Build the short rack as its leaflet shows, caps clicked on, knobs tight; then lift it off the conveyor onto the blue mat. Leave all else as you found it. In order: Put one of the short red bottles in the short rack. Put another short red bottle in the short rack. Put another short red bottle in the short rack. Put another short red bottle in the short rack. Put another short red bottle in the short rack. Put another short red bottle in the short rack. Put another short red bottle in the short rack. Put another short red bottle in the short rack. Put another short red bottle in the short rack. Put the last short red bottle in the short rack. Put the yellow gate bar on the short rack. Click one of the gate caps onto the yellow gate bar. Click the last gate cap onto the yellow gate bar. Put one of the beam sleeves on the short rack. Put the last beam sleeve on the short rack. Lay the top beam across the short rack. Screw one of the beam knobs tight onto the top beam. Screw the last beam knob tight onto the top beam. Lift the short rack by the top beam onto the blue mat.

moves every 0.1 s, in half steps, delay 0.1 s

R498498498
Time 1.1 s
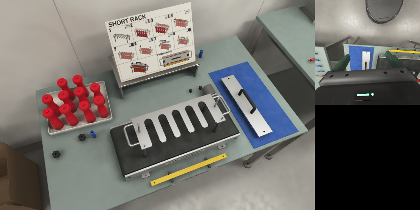C560 R649676326500600500413500450110e631585241

B501501500
B505505500
B510511500
R496500500 B515517500
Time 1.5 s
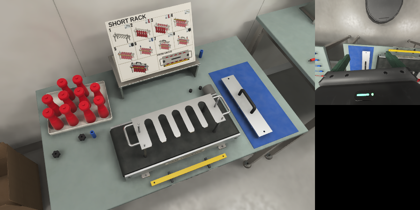C560 R648676326500600500413500450110e630585241

B519522501
B523527501
B528532500
B532536500
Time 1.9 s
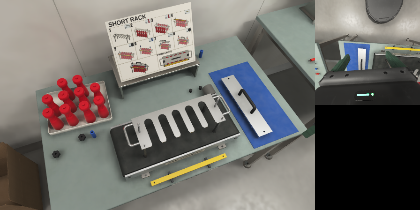C560 R634676328500600500413500450110e618585243

B535540501
B538543501
B541547501
B543549501
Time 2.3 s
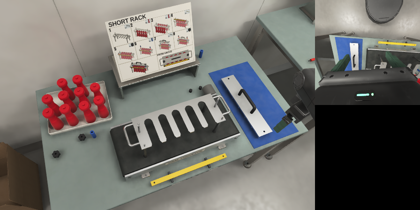C560 R610676333500600500413500450110e596585248

B545551501
B546552501
B547553501
B547554501
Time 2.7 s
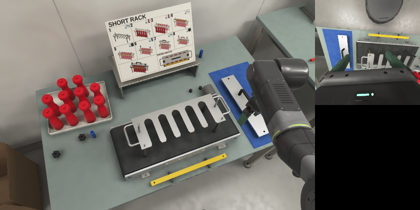C560 R580676339500600500414500450110e566585254

B547554501
B546553501
B545551501
B543549501
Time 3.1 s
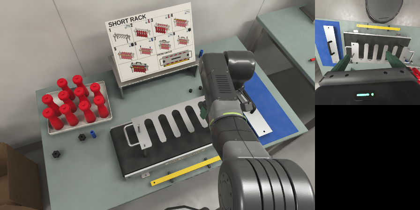C560 R549676345500600500414500449110e535585260

B541546501
B538544500
B535540500
B532536501
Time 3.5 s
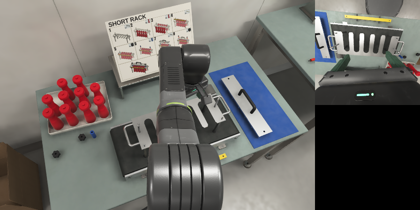C560 R522676350500600500414500449110e508585265

B528532501
B524527500
B519522500
B515517500
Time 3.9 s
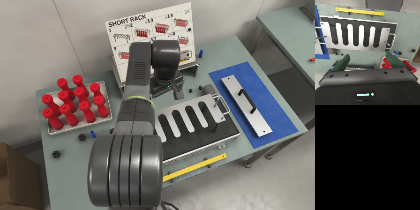C560 R505676354500600500414500449110e490585268

B510512500
B505506500
hold
hold
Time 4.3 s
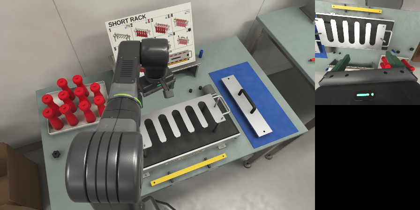C560 R499676355500600500414500449110e482585269

hold
hold
hold
R488500503500500500460
R475504509500502500460
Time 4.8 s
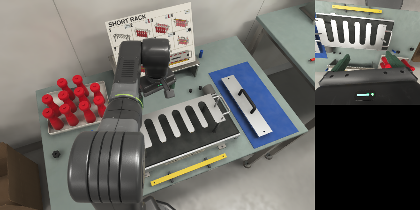C560 R499676355500600500414500449110e483585270

R460508520500504500460
R445510528500506500500
R430512537500506500460
R419514540500506500481
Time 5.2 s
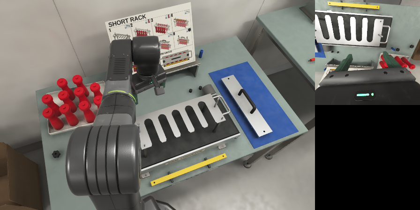C560 R491678359500600500413500451083e480586273

R413514543502506500500
R409514545502508500500
R407514546500508500500
R408516550500508502500
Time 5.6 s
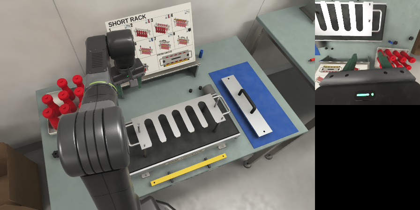C560 R472681368501600500410501456064e474589282

R411520547502510502500
R413528541502510500500
R417540539502508500500
R423554540
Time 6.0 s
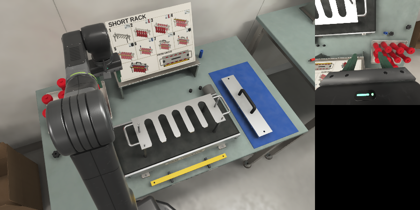C560 R452686379501600500407501463064e465595293

R434566533500502502500
R443572524
R460570516
R475564509
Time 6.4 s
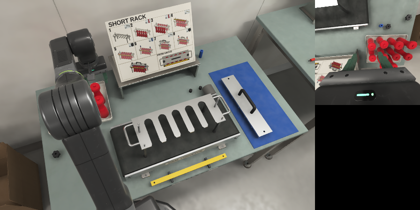C560 R437700386501600499406500465064e456604304

R485554506
R487542505
R492530503
R498520502
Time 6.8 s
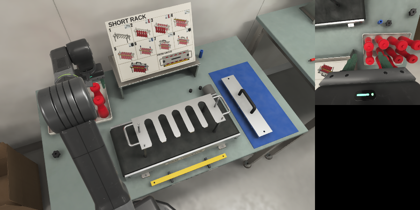C560 R433713389500600499406500465064e452610309

R500510500
hold
hold
hold
hold
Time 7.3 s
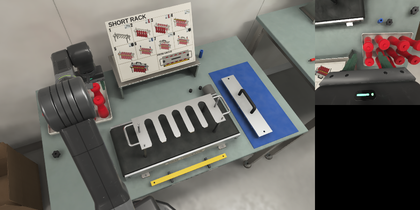C560 R432716389500600500406500465064e451611311

hold
R500496496
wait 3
R502510498
R502522498
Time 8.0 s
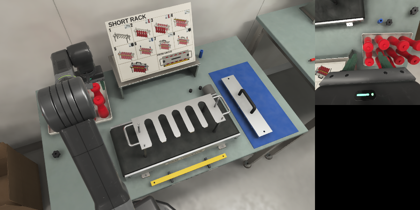C560 R432715389500600500406500465064e451611310

R500538498
R498550496
R498560498
R500560500
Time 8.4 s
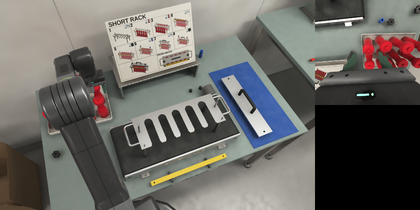C560 R432723389500600500406500465064e450614313

R500552500
R498540500
R498526498
R500516498
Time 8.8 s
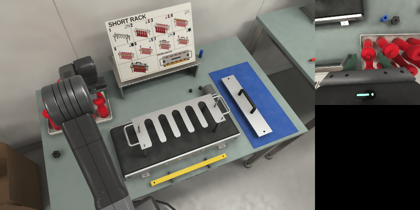C560 R432735389500600500406500465064e447619318

R500506496
hold
R500498498
hold
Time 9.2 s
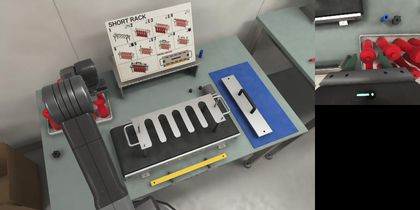C560 R432737389500600500406500465064e447620318

R500500500500500500460
R500498498500500500460
R500498498500500500460
R500498498500500500460
R500500498500500500490
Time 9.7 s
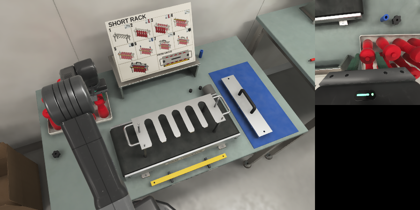C560 R431737389500600500406500465047e447620318

R500500498502500500490
R500500498502500500490
R500498498500500500500
hold
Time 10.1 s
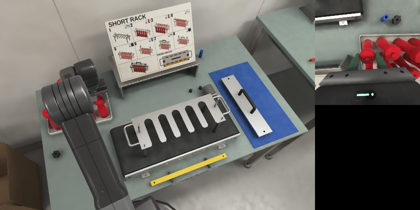C560 R431737389500600500406500465047e447620318

hold
hold
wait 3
R502488498
R502474498
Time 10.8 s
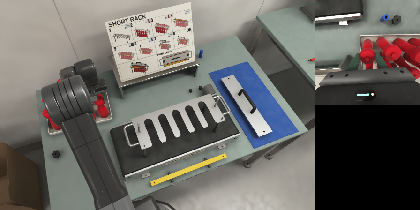C560 R431737389500600500406500465047e447620318

R500454498
R500436496
R501420494
R503408494
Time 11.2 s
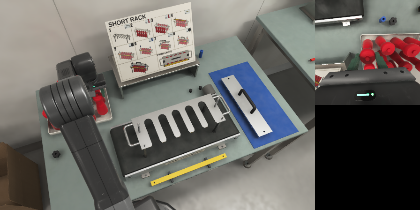C560 R432726388500600500406500465047e449616315

R505402494
R504400496
R507400495
R511400493
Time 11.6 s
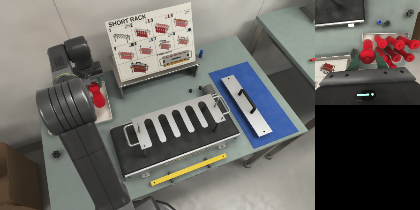C560 R432705388500600500406500465047e452608307

R519400488
R528402485
R538410480
R553422476500502500500
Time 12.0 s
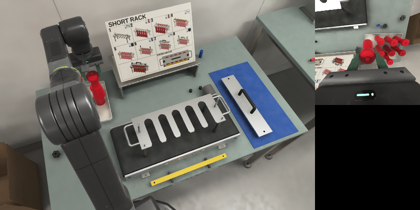C560 R437683385500600500406500465047e457601299

R565438471500514500500
R574454468500524500500
R584468467500528500500
R592480464498530498500
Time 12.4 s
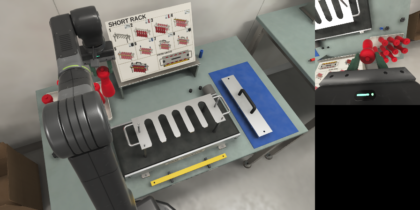C560 R452671379500600500403500476047e465594290

R597488462498526498500
R597492460500524500500
R593496460500522500500
R591498459500522498500
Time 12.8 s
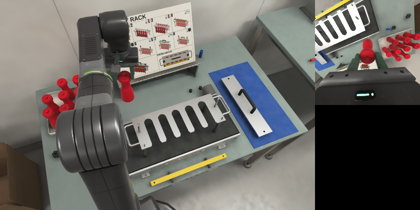C560 R473669372499600500400499496047e474589282

R593498460500522498500
R597498460500522500500
R597500460500522500500
R595502460500522498500
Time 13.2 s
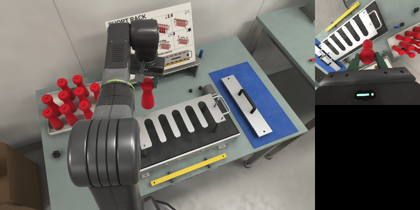C560 R494669364499600500401499513047e481587276

R595502462500520498500
R595504462500520498500
R597502462498522500500
R597498460500522500500
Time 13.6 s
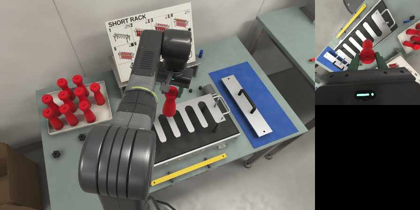C560 R516670356500600500404500529047e486586272

R597498460500522498500
R595500460500522498500
R592500464500522498500
R592500466500522498500
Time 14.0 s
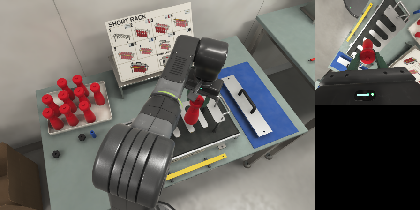C560 R537670347499600500410499545047e491586271

R590502465498526498500
R584508467498528500500
R572528469500520500500
R555554474500510498500
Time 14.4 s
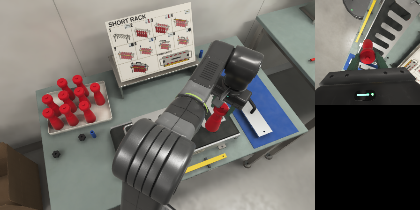C560 R557672341499600500421500561047e498587273

R534576486500504498500
R515592496
R504596500
R498592502
